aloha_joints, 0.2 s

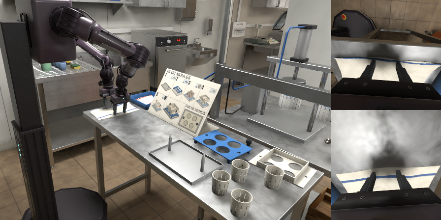R joints 62 27 -104 91 -53 -20 57, 387 -44 875, 1 18 -98, -100 2 0, 55. L joints 61 31 -103 92 -53 -20 53, 388 65 875, 0 -17 -99, 100 -1 0, 55. Torso joints 910. Base. Camera -347 -1293 1501, 61 69 -39, 76 -65 4
[1.064, 0.535, -1.790, 1.599, -0.932, -0.349, 0.929, 0.50, 1.074, 0.480, -1.809, 1.581, -0.920, -0.352, 1.003, 0.50, 0.910, 0.000, 0.000, 0.000]

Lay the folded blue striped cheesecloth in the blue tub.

[1.063, 0.532, -1.790, 1.594, -0.931, -0.347, 0.927, 0.47, 1.071, 0.479, -1.811, 1.575, -0.916, -0.350, 0.998, 0.46, 0.910, 0.000, 0.000, 0.000]
